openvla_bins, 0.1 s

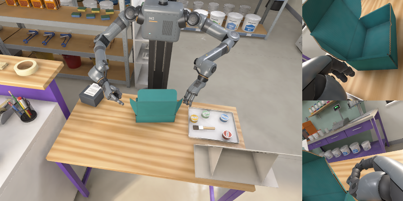R -169 -23 1092, 86 36 35, -6 77 -64, 0, tips 35 77 94, 30 110 121, 6 41 65, -13 38 60. L 257 -15 1159, 3 71 71, 74 -50 46, 90, tips 17 7 124, 28 -100 125, 6 -100 125, -17 -100 121. Base. Camera 1752, 3 -68 -73

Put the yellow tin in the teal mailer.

128 128 128 128 128 128 0 128 128 128 128 128 128 128 128 128 128 128 128 136 134 124 126 119 120 239 128 128 128 128 128 128 128 128 128 128 128 128 128 128 128
